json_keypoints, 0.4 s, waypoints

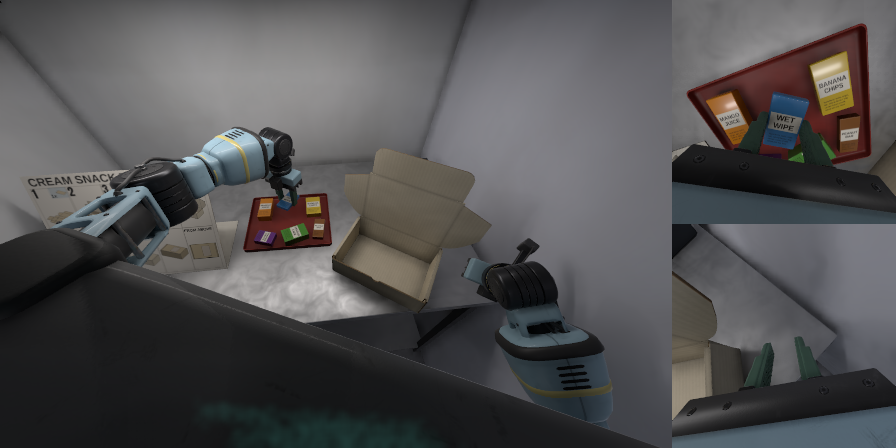R 498 -244 82, 58 -12 -81, -20 -98 0, 30. L 608 352 72, 0 0 -100, -15 -99 0, 44. Base. Head 18 50. Camera 129 24 603, 61 20 -76, 31 -95 0
{"right": {"points": [429.5, -229.5, 178.6, 503.5, -219.1, 81.4, 493.5, -268.4, 81.6]}, "left": {"points": [608.8, 351.6, 191.8, 603.6, 320.3, 71.7, 613.3, 383.4, 71.8]}, "base": [0.0, 0.0, 0.000], "head": [0.313, 0.871]}

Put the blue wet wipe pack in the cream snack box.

{"right": {"points": [429.5, -229.5, 178.7, 503.5, -219.2, 81.6, 493.5, -268.5, 81.7]}, "left": {"points": [541.2, 209.3, 242.2, 535.7, 180.6, 122.2, 546.1, 237.8, 122.2]}, "base": [0.0, 0.1, 0.000], "head": [0.311, 0.871]}
